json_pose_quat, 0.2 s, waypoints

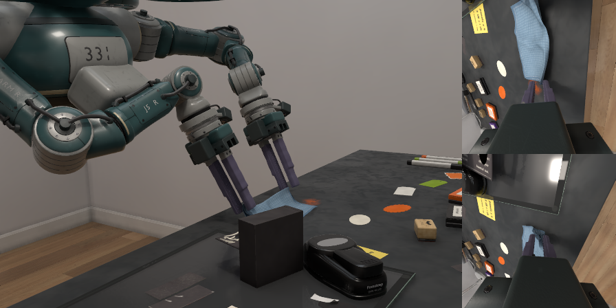R 336 115 39, 41 17 -90, -91 0 -42, 16. L 335 274 40, 46 -6 -88, -89 2 -46, 16. Camera 826 -584 300, -58 79 -20, 81 59 -3
{"right": {"position": [0.336, 0.115, 0.039], "rotation": [0.209, -0.701, 0.675, -0.092], "gripper": 0.016}, "left": {"position": [0.335, 0.274, 0.040], "rotation": [0.150, -0.674, 0.698, -0.188], "gripper": 0.016}}

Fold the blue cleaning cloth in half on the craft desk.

{"right": {"position": [0.332, 0.097, 0.050], "rotation": [0.142, -0.709, 0.690, -0.025]}, "left": {"position": [0.326, 0.284, 0.051], "rotation": [0.138, -0.624, 0.750, -0.174]}}
